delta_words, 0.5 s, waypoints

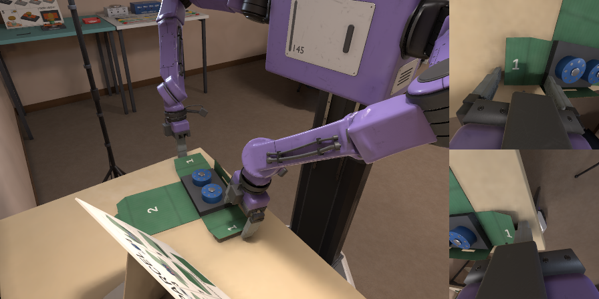R -135 574 801, 9 98 -19, -42 22 88, 0. L 39 561 524, -22 97 14, -39 -22 89, 94. Base. Camera 589, 0 57 82, 100 -1 0

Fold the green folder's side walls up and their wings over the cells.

R right 5 up 5 near 8 tipnear 6 tipright 3 L left 1 up 9 away 9 tipaway 4 cw 1 tipleft 5 B500500500
